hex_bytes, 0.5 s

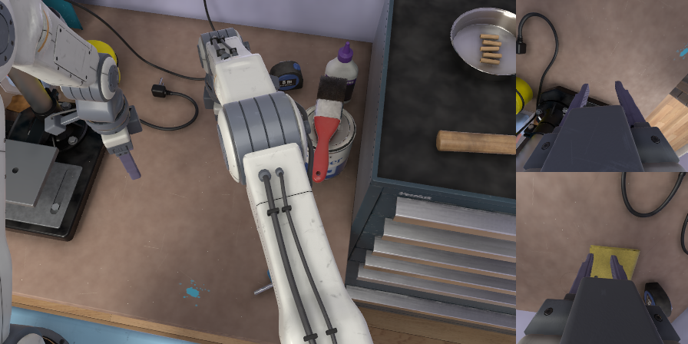R -68 880 535, 0 100 0, 5 0 100, 32. L -242 803 429, 0 100 0, 33 0 -94, 50. Camera 924, -1 89 45, 100 1 0

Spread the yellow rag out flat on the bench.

80280585380080080099A800800800800800800608
